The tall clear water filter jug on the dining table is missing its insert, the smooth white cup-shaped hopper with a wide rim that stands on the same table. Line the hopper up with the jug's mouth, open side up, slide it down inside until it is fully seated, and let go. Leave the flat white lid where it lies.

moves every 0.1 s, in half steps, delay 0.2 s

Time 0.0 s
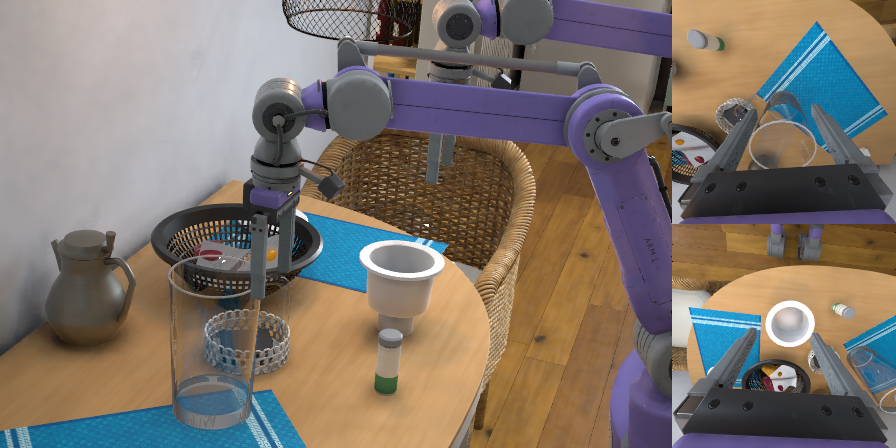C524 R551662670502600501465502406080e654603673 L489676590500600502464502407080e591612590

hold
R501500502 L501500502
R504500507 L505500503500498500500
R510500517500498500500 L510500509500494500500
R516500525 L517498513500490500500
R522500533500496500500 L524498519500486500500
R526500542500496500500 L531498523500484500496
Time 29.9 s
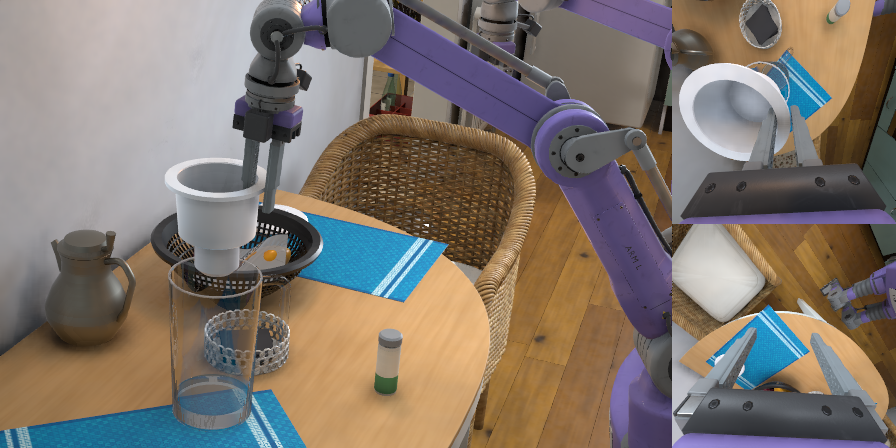C524 R579662750501600503539502408080e648604672 L482650596491600501593509464019e582618590

L500530500499500502500
L500532500
L500532500
L498534499
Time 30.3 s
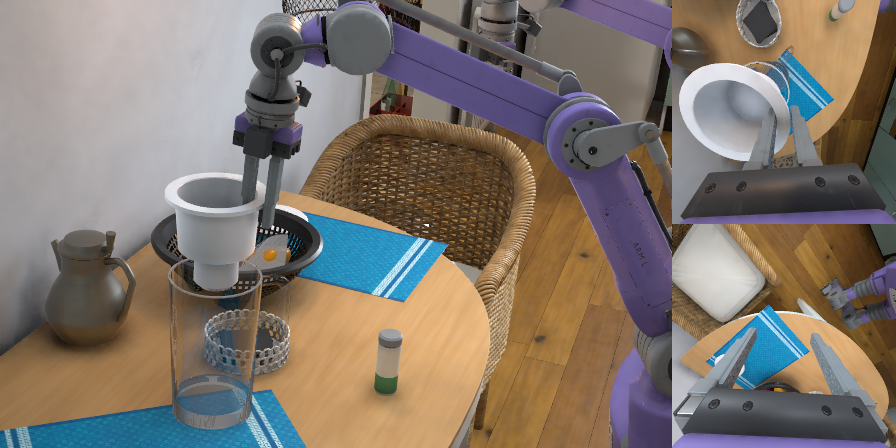C524 R579662750501600503539502408080e648604672 L482656596490600501593510464019e586615590

L498534499
L500532500
L501530502
L501528502
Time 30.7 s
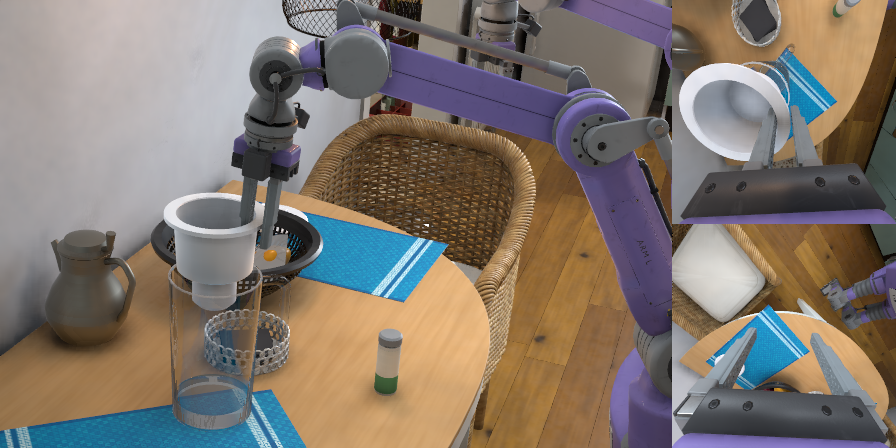C524 R579662750501600503539502408080e648604672 L481664595490599501593510464019e588614590

L500526500
L498522499
L500516500
L500510500
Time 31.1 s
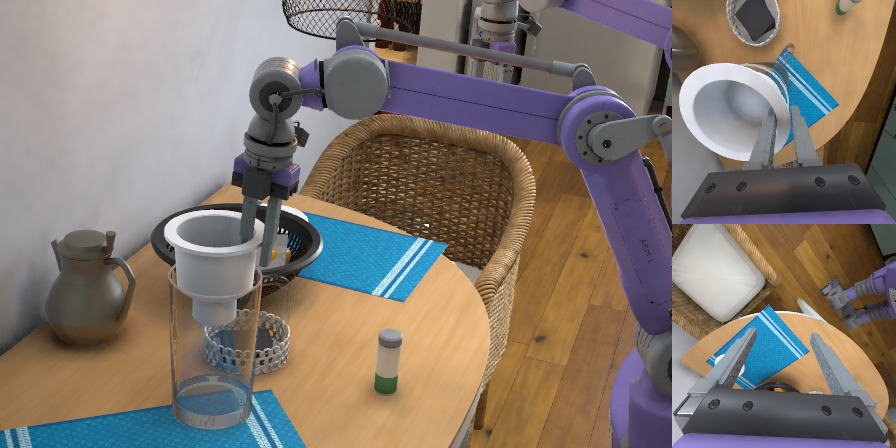C524 R579662750501600503539502408080e648604672 L482671596490599501593510464019e589613590

L500506500
hold
hold
hold
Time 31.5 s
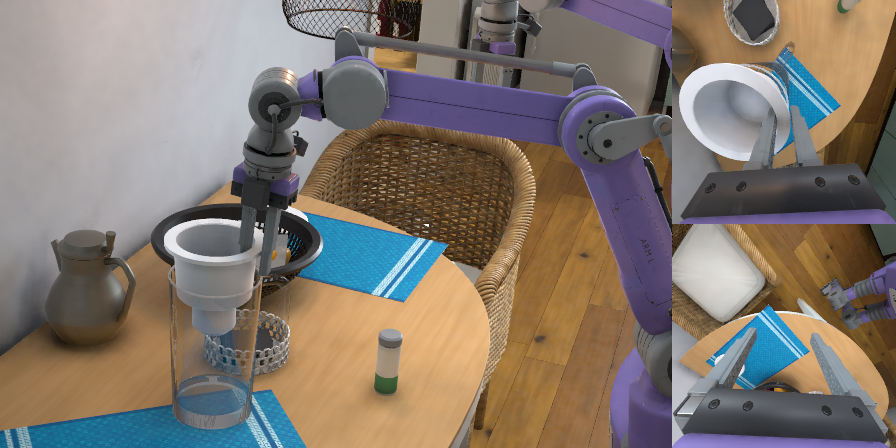C524 R579662750501600503539502408080e648604672 L481673596490599501593510464019e590613590

L500500500
L502506501
L502510501
L502510501
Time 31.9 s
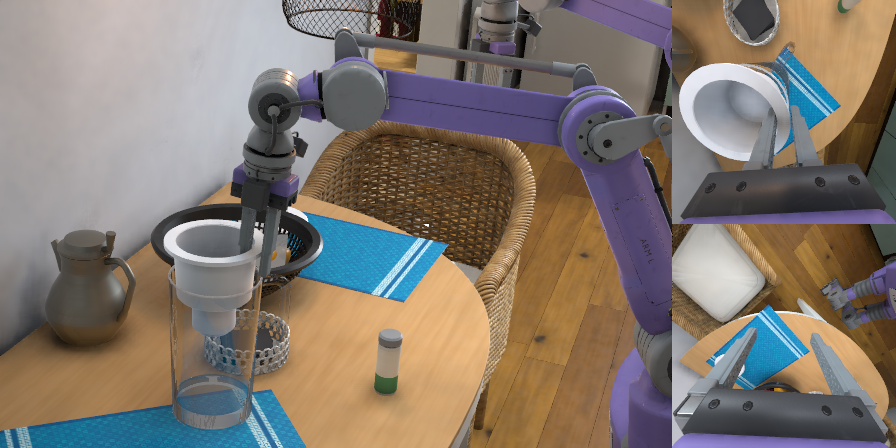C524 R579662750501600503539502408080e648604672 L481674596490599501593510464019e590613590

L502510501
L502510501
L502510501
L500510500
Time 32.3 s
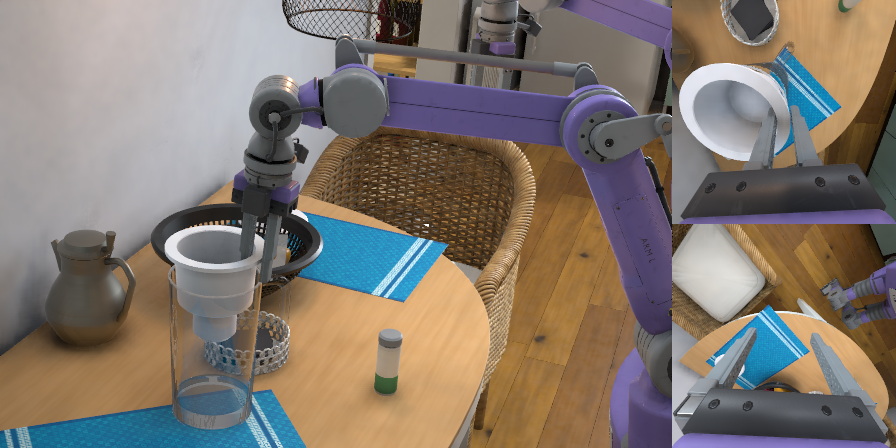C524 R579662750501600503539502408080e648604672 L482676596490599501593510464019e590613590

L500510500
L500510500
L500510500
L500510500
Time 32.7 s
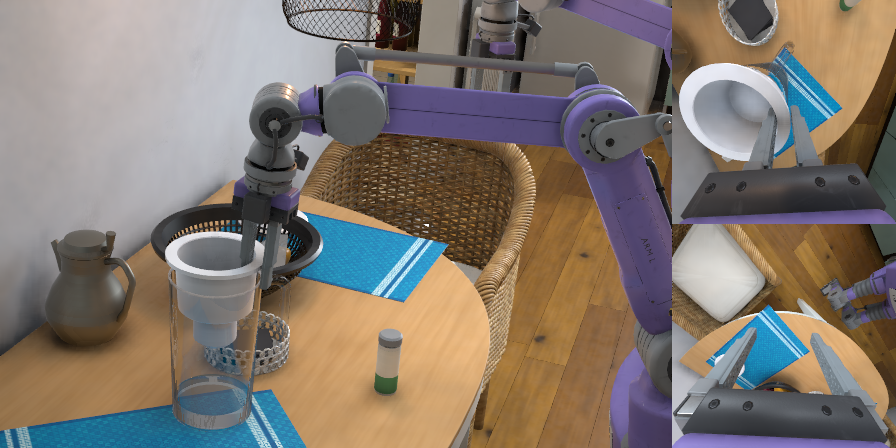C524 R579662750501600503539502408080e648604672 L482679596490599501593510464019e590613590

L500510500
L502510501
L502510501
L500510500
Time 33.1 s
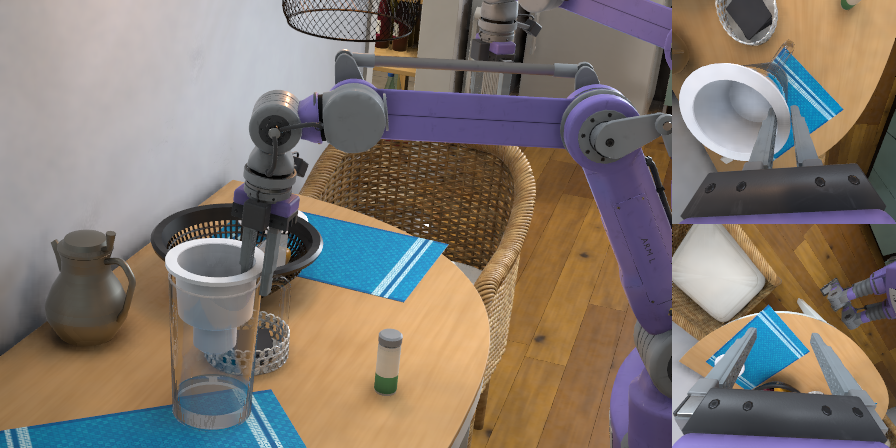C524 R579662750501600503539502408080e648604672 L482681596490599501593510464019e590613590

L499510502
L499508502
L500508500
L500506500
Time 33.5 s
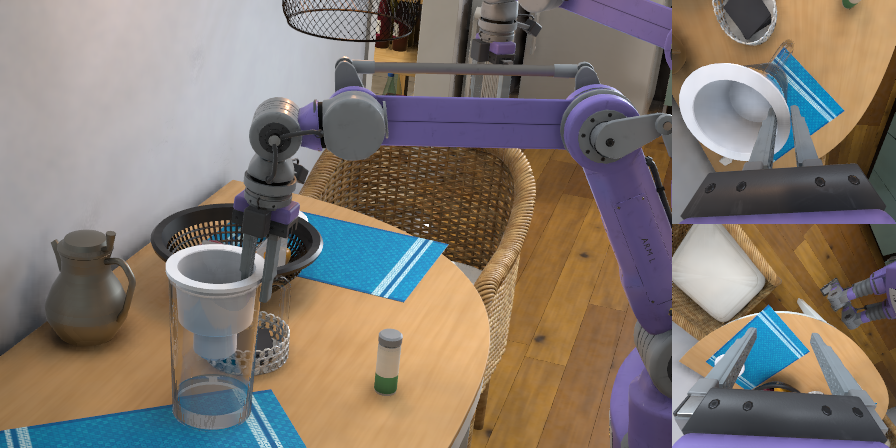C524 R579662750501600503539502408080e648604672 L482684596490599501593510464019e590613591

L500506500
L500504500
L500504500
L500504500
